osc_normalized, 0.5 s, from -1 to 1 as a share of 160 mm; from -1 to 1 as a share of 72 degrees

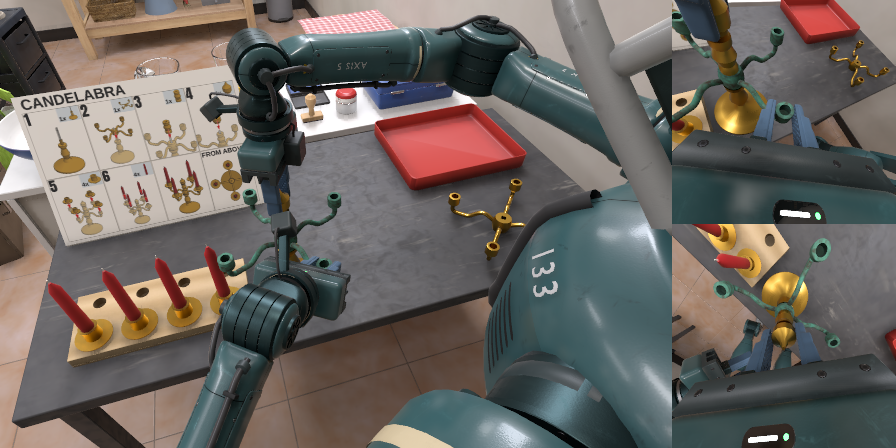R 490 32 223, 0 1 -100, 57 -82 -1, 32. L 385 42 162, 38 -72 -57, -88 -47 0, 23. Base. Camera 91 284 635, 52 -48 -71, -70 -72 -3

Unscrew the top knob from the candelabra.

[0.001, 0.000, -0.003, 0.000, 0.000, 0.000, 0.12, 0.000, 0.000, 0.000, 0.000, 0.000, 0.000, 1.00, 0.000, 0.000, 0.000]
